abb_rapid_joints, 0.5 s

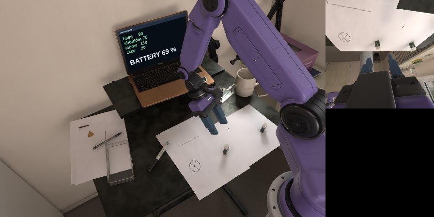R joints 28 -39 50 112 -6 53 -3, 339 -40 113, -55 -19 -81, 33 -94 0, 46. Camera -29 309 737, 63 -27 -73, -48 -87 -9
MoveAbsJ [28.4,-39.3,50.0,112.4,-6.2,53.2,-3.4], vmax, fine, tool0;
g_MoveTo 46.2;

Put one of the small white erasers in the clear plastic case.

MoveAbsJ [22.8,-37.4,64.4,101.4,-9.6,61.1,-3.0], vmax, fine, tool0;
